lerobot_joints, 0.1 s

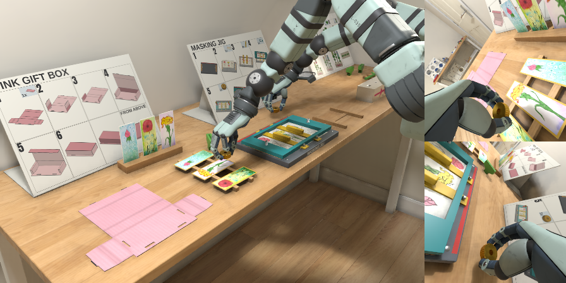R joints 107 24 39 71 11 -26 -78, 619 -136 41, 0 0 -100, 55 84 0, 22, tips 13 21 104, 20 56 105, 6 56 105, -8 34 50. L joints 135 -9 0 112 31 -15 74, 476 306 74, 0 0 -100, -22 -97 0, 22, tips 13 -21 104, 20 -55 105, 5 -56 104, -8 -37 47. Torso joints 680. Base. Camera -112 981 531, 62 -66 -43, -73 -68 0
{"right_j1.pos": 107.2, "right_j2.pos": 24.5, "right_j3.pos": 39.3, "right_j4.pos": 71.2, "right_j5.pos": 10.6, "right_j6.pos": -26.3, "right_j7.pos": -78.0, "right_grip.pos": 28, "right_thumb_x.pos": 12.8, "right_thumb_y.pos": 20.6, "right_thumb_z.pos": 104.2, "right_index_x.pos": 20.1, "right_index_y.pos": 55.6, "right_index_z.pos": 105.5, "right_middle_x.pos": 5.6, "right_middle_y.pos": 55.5, "right_middle_z.pos": 105.1, "right_ring_x.pos": -8.2, "right_ring_y.pos": 33.9, "right_ring_z.pos": 50.2, "left_j1.pos": 134.8, "left_j2.pos": -9.5, "left_j3.pos": 0.0, "left_j4.pos": 112.2, "left_j5.pos": 31.4, "left_j6.pos": -15.2, "left_j7.pos": 73.9, "left_grip.pos": 27, "left_thumb_x.pos": 13.4, "left_thumb_y.pos": -20.9, "left_thumb_z.pos": 104.3, "left_index_x.pos": 19.7, "left_index_y.pos": -55.0, "left_index_z.pos": 105.2, "left_middle_x.pos": 5.4, "left_middle_y.pos": -56.1, "left_middle_z.pos": 104.5, "left_ring_x.pos": -8.4, "left_ring_y.pos": -36.5, "left_ring_z.pos": 47.2, "t1.pos": 680.1, "forward.pos": 0.0, "left.pos": 0.0, "turn_left.pos": 0.0}

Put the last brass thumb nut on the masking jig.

{"right_j1.pos": 110.0, "right_j2.pos": 24.8, "right_j3.pos": 39.2, "right_j4.pos": 72.5, "right_j5.pos": 11.7, "right_j6.pos": -27.5, "right_j7.pos": -77.0, "right_grip.pos": 10, "right_thumb_x.pos": 14.6, "right_thumb_y.pos": 38.6, "right_thumb_z.pos": 98.8, "right_index_x.pos": 19.1, "right_index_y.pos": 45.0, "right_index_z.pos": 102.5, "right_middle_x.pos": 5.1, "right_middle_y.pos": 47.4, "right_middle_z.pos": 101.5, "right_ring_x.pos": -8.2, "right_ring_y.pos": 33.9, "right_ring_z.pos": 49.0, "left_j1.pos": 134.8, "left_j2.pos": -9.5, "left_j3.pos": 0.0, "left_j4.pos": 112.2, "left_j5.pos": 31.4, "left_j6.pos": -15.2, "left_j7.pos": 73.9, "left_grip.pos": 9, "left_thumb_x.pos": 13.4, "left_thumb_y.pos": -37.9, "left_thumb_z.pos": 99.3, "left_index_x.pos": 18.2, "left_index_y.pos": -46.2, "left_index_z.pos": 103.0, "left_middle_x.pos": 5.0, "left_middle_y.pos": -47.8, "left_middle_z.pos": 101.6, "left_ring_x.pos": -8.4, "left_ring_y.pos": -36.6, "left_ring_z.pos": 47.2, "t1.pos": 680.1, "forward.pos": 0.0, "left.pos": 0.0, "turn_left.pos": 0.0}
